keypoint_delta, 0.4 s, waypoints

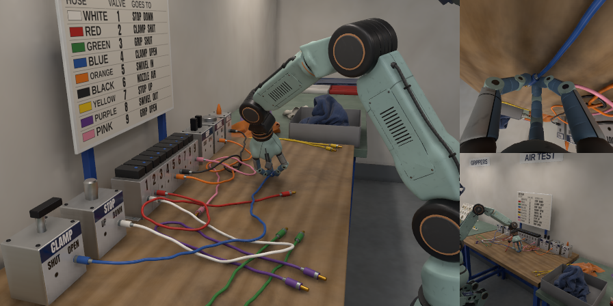R 120 437 1185, 20 88 42, -87 -3 49, 5, tips 0 -18 144, 4 5 145, -6 4 145. Base. Camera 461, 0 30 95, 100 1 0

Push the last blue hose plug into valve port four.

R468458457460502523419501495t500523487i473481473m530482472 B500500500
